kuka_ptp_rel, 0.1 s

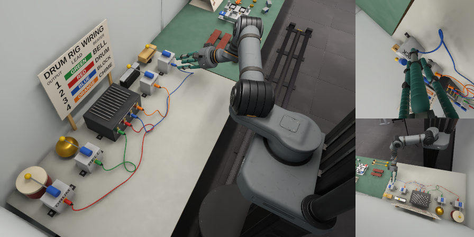R joints 5 63 78 80 -69 -58 132, 612 -392 79, 82 0 -57, -57 -1 -82, 36. Torso joints 828. Base. Camera 223 520 980, 22 -53 -82, -89 -46 7

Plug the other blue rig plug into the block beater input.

PTP_REL {A1 -1.49, A2 3.77, A3 -2.50, A4 2.57, A5 -1.60, A6 -0.92, A7 0.09}
GRIP(72.2)
